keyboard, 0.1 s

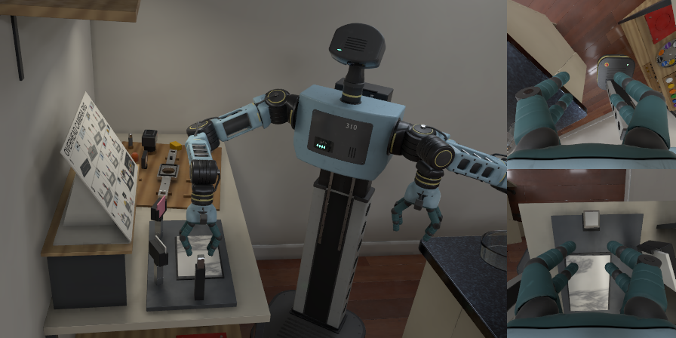R -76 831 1092, 2 96 -27, -99 -2 -15, 42, tips 19 -29 131, 19 29 131, -19 29 131, -19 -29 131. L 480 679 1046, 0 100 0, -89 0 46, 60, tips 19 38 131, 19 -38 131, -19 -37 131, -19 38 131. Base. Camera 978, 4 46 89, 100 -9 0

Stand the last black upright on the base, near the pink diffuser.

R> a3 r5 w16 e3
